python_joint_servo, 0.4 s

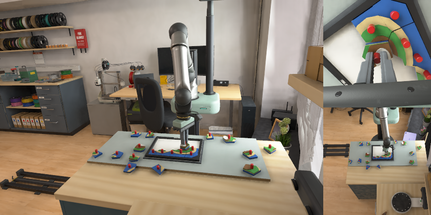R joints 2 40 9 107 -10 34 -48, 540 42 66, 0 0 -100, 88 -48 0, 10. Torso joints 593. Base. Camera 1441 170 544, -92 -24 -31, -23 97 -6
arm.servo_j([0.035, 0.706, 0.152, 1.861, -0.177, 0.591, -0.841])
arm.gripper.move(0.010)
torso.move(0.593)
base.move(0.000, 0.000, 0.000)

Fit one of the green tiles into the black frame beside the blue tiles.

arm.servo_j([0.030, 0.730, 0.147, 1.858, -0.181, 0.571, -0.837])
arm.gripper.move(0.000)
